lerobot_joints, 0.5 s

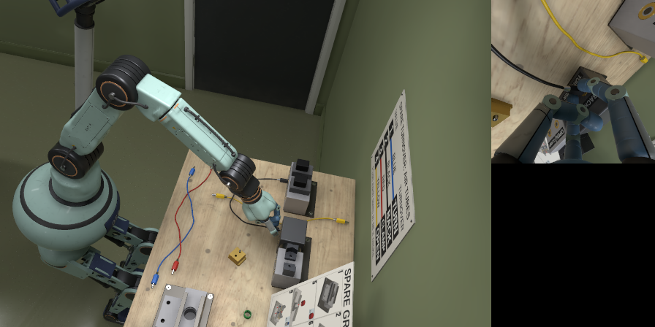R joints 14 14 102 16 26 -22, 562 -115 51, 48 -3 -88, 87 -5 48, 24, tips 0 29 103, 13 8 147, -14 7 147. Torso joints 177. Camera 453 -812 1137, 1 65 -76, 99 10 10
{"j1.pos": 13.7, "j2.pos": 14.1, "j3.pos": 101.9, "j4.pos": 16.2, "j5.pos": 25.8, "j6.pos": -22.2, "grip.pos": 17, "thumb_x.pos": 0.0, "thumb_y.pos": 28.8, "thumb_z.pos": 102.7, "index_x.pos": 13.4, "index_y.pos": 7.7, "index_z.pos": 146.6, "middle_x.pos": -13.6, "middle_y.pos": 7.5, "middle_z.pos": 146.6, "t1.pos": 177.0}

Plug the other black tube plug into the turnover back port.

{"j1.pos": 13.7, "j2.pos": 10.7, "j3.pos": 110.3, "j4.pos": 22.5, "j5.pos": 16.5, "j6.pos": -27.4, "grip.pos": 17, "thumb_x.pos": 0.0, "thumb_y.pos": 28.8, "thumb_z.pos": 102.8, "index_x.pos": 14.0, "index_y.pos": 7.2, "index_z.pos": 146.8, "middle_x.pos": -13.4, "middle_y.pos": 7.4, "middle_z.pos": 146.5, "t1.pos": 177.0}
